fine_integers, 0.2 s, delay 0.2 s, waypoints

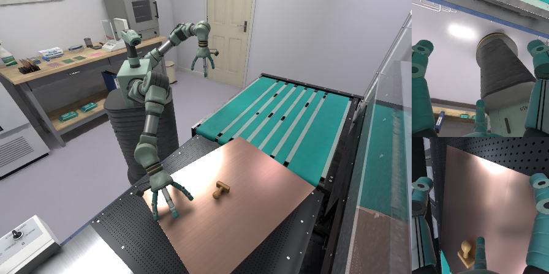R 222 -877 54, 36 -67 -65, -11 66 -74, 142, tips 0 -82 147, 76 39 145, -71 41 147. L 453 -13 235, 0 0 -100, 0 -100 0, 142, tips 0 82 147, 71 -41 147, -71 -41 147. Camera 291 -1271 717, 10 76 -64, 99 -14 -1
22205,-87739,5432,-3518,25907,-11295,14210,0,-8208,14666,7551,3896,14534,-7099,4125,14655,45265,-1288,23524,-31406,-45,37,14210,0,8202,14656,7111,-4102,14653,-7108,-4105,14653

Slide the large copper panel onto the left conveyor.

22817,-87174,5064,-3265,25817,-11058,14153,0,-8198,14671,6151,5096,14634,-7105,4136,14648,45228,-1426,23548,-31415,-33,23,14210,0,8202,14656,7111,-4102,14653,-7108,-4105,14653
